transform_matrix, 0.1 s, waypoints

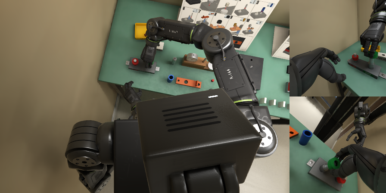R 434 30 100, 0 8 -100, -96 29 3, 28, tips 13 17 105, 20 59 105, 5 57 105, -9 37 47, -18 35 43. L 298 102 118, 55 -18 -82, -60 -76 -23, 39, tips 12 -13 104, 20 -66 105, 5 -65 105, -9 -34 56, -18 -33 50. Base. Camera 119 62 1004, 15 0 -99, -2 -100 0
right matrix: -0.294 -0.956 -0.004 0.434 -0.953 0.292 0.077 0.030 -0.072 0.027 -0.997 0.100; gripper: 0.028; thumb: 0.013 0.017 0.105; index: 0.020 0.059 0.105; middle: 0.005 0.057 0.105; ring: -0.009 0.037 0.047; little: -0.018 0.035 0.043
left matrix: 0.583 -0.601 0.547 0.298 -0.619 -0.764 -0.180 0.102 0.526 -0.234 -0.818 0.118; gripper: 0.039; thumb: 0.012 -0.013 0.104; index: 0.020 -0.066 0.105; middle: 0.005 -0.065 0.105; ring: -0.009 -0.034 0.056; little: -0.018 -0.033 0.050
base: 0.000 0.000 0.000

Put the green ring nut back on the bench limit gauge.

right matrix: -0.292 -0.956 -0.005 0.434 -0.953 0.291 0.081 0.030 -0.076 0.029 -0.997 0.090; gripper: 0.014; thumb: 0.015 0.030 0.103; index: 0.019 0.049 0.103; middle: 0.005 0.055 0.104; ring: -0.009 0.036 0.047; little: -0.018 0.034 0.044
left matrix: 0.581 -0.611 0.538 0.298 -0.623 -0.759 -0.188 0.103 0.524 -0.226 -0.821 0.118; gripper: 0.040; thumb: 0.013 -0.013 0.104; index: 0.021 -0.066 0.106; ring: -0.009 -0.034 0.055; little: -0.017 -0.033 0.049
base: 0.001 0.001 -0.001
